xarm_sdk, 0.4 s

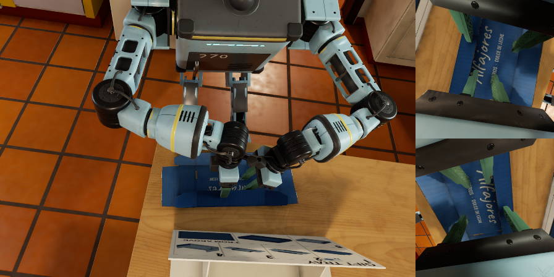R 506 -41 35, -1 0 -100, 100 0 -1, 80. L 506 33 17, 0 -43 -90, -100 0 -1, 30. Base. Camera 982 -192 942, -56 11 -82, 6 99 9
right.set_servo_cartesian([505.9, -41.1, 34.6, -179.2, -0.1, 90.2])
right.set_gripper_position(622)
left.set_servo_cartesian([506.3, 32.9, 16.6, -179.6, -25.5, -90.3])
left.set_gripper_position(233)
base.move(0.0, 0.0, 0.0)

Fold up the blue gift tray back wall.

right.set_servo_cartesian([513.9, -39.9, 37.2, -178.1, -0.1, 90.2])
right.set_gripper_position(618)
left.set_servo_cartesian([506.0, 33.4, 3.7, -179.9, -24.8, -90.0])
base.move(-0.1, 0.1, 0.0)
